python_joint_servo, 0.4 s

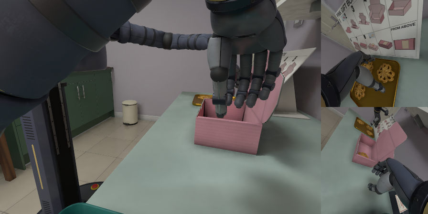R joints 38 35 -8 97 75 -97 -38, 540 -252 952, 4 8 -100, 43 90 9, 36, tips 15 21 124, 22 72 126, 4 72 125, -12 73 122, -28 75 109. L joints 82 47 -88 87 47 -80 86, 646 326 900, 1 0 -100, -76 -65 -1, 94, tips 15 9 124, 20 -97 127, 4 -102 125, -13 -102 122, -28 -100 104. Torso joints 657. Base. Camera 496 -507 1011, -22 94 -27, 97 24 1
right.servo_j([0.668, 0.618, -0.145, 1.688, 1.312, -1.700, -0.663])
right.gripper.move(0.036)
right.move_thumb(0.015, 0.021, 0.124)
right.move_index(0.022, 0.072, 0.126)
right.move_middle(0.004, 0.072, 0.125)
right.move_ring(-0.012, 0.073, 0.122)
right.move_little(-0.028, 0.075, 0.109)
left.servo_j([1.425, 0.820, -1.543, 1.519, 0.823, -1.405, 1.493])
left.gripper.move(0.094)
left.move_thumb(0.015, 0.009, 0.124)
left.move_index(0.020, -0.097, 0.127)
left.move_middle(0.004, -0.102, 0.125)
left.move_ring(-0.013, -0.102, 0.122)
left.move_little(-0.028, -0.100, 0.104)
torso.move(0.657)
base.move(0.000, 0.000, 0.000)

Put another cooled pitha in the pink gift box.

right.servo_j([0.668, 0.618, -0.145, 1.687, 1.312, -1.699, -0.664])
right.move_thumb(0.015, 0.021, 0.125)
right.move_index(0.021, 0.072, 0.126)
left.servo_j([1.407, 0.813, -1.544, 1.480, 0.813, -1.386, 1.500])
left.move_thumb(0.016, 0.009, 0.124)
left.move_index(0.021, -0.102, 0.125)
left.move_little(-0.028, -0.102, 0.103)
